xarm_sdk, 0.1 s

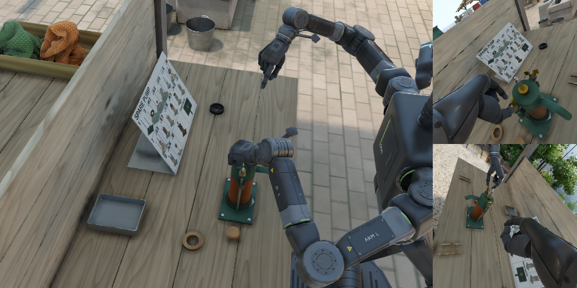R 448 -308 1101, 5 7 -100, 53 84 9, 0, tips 33 78 94, 29 110 121, 5 40 64, -10 38 58, -22 38 55. L 493 57 1028, 0 -16 -99, -82 56 -9, 9, tips 15 -30 125, 15 -64 125, 6 -43 74, -10 -40 66, -21 -39 60. Base. Camera 492 947 2000, 7 -70 -71, -99 -16 6
right.set_servo_cartesian([447.5, -308.0, 1101.5, 175.0, 0.1, 147.9])
right.set_gripper_position(0)
right.move_thumb(32.6, 78.1, 94.5)
right.move_index(28.7, 110.0, 121.5)
right.move_middle(5.2, 39.7, 64.4)
right.move_ring(-10.1, 37.9, 58.4)
right.move_little(-22.2, 37.7, 54.8)
left.set_servo_cartesian([493.1, 56.6, 1028.2, -174.9, -7.5, -124.8])
left.set_gripper_position(81)
left.move_thumb(15.1, -29.7, 124.6)
left.move_index(15.2, -64.1, 125.5)
left.move_middle(6.4, -43.5, 74.3)
left.move_ring(-9.7, -40.5, 66.2)
left.move_little(-21.4, -39.2, 59.7)
base.move(0.0, 0.0, 0.0)

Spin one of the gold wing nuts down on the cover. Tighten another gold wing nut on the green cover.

right.set_servo_cartesian([447.6, -308.1, 1101.5, 175.0, 0.1, 147.9])
right.move_thumb(33.0, 78.2, 95.2)
right.move_index(28.6, 110.1, 121.4)
right.move_middle(5.1, 39.9, 65.2)
right.move_ring(-10.1, 37.9, 58.2)
right.move_little(-22.5, 37.3, 55.2)
left.set_servo_cartesian([493.7, 56.6, 1013.2, -174.8, -7.5, -124.8])
left.set_gripper_position(87)
left.move_thumb(15.2, -29.7, 124.6)
left.move_index(15.0, -64.5, 125.5)
left.move_middle(6.3, -43.4, 74.3)
left.move_ring(-9.8, -40.2, 66.0)
left.move_little(-21.5, -39.6, 59.5)
base.move(0.1, 0.1, 0.0)
